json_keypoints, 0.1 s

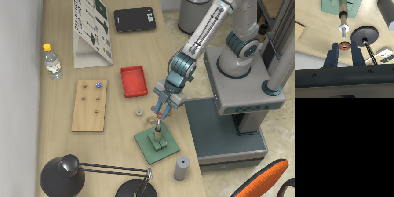R 471 329 253, 33 26 -91, -63 77 -1, 24. Camera 625 967 1341, -9 -54 -83, -99 13 2
{"arm": {"points": [431.7, 297.7, 361.9, 485.2, 311.9, 253.2, 457.2, 346.0, 252.8]}}

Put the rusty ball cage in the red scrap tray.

{"arm": {"points": [432.1, 292.3, 363.6, 478.5, 315.8, 255.0, 465.8, 331.4, 254.8]}}
